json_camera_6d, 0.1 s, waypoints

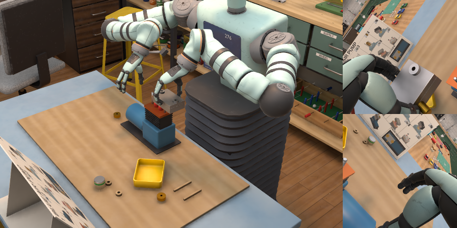R -139 -100 1551, -1 83 55, -73 37 -57, 70, tips 12 -3 105, 18 80 105, 3 81 105. L -8 -50 1364, -1 83 56, 91 -22 34, 53, tips 12 -7 105, 17 -74 105, 3 -71 105. Base. Camera 1767, 1 -83 -55
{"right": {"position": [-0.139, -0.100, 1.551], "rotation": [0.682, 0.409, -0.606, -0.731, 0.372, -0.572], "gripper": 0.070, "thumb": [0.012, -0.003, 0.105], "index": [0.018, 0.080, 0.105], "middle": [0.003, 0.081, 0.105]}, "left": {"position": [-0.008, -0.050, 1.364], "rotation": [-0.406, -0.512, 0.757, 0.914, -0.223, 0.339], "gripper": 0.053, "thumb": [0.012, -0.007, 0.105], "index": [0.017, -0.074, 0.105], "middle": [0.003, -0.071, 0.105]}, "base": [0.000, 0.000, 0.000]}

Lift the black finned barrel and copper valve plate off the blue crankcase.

{"right": {"position": [-0.101, -0.101, 1.505], "rotation": [0.681, 0.407, -0.608, -0.732, 0.374, -0.569], "gripper": 0.070, "thumb": [0.012, -0.003, 0.105], "index": [0.018, 0.081, 0.105], "middle": [0.004, 0.080, 0.105]}, "left": {"position": [0.008, -0.034, 1.342], "rotation": [-0.404, -0.509, 0.760, 0.915, -0.220, 0.339], "gripper": 0.039, "thumb": [0.015, -0.045, 0.095], "index": [0.017, -0.049, 0.102], "middle": [0.003, -0.057, 0.102]}, "base": [0.000, 0.001, 0.000]}
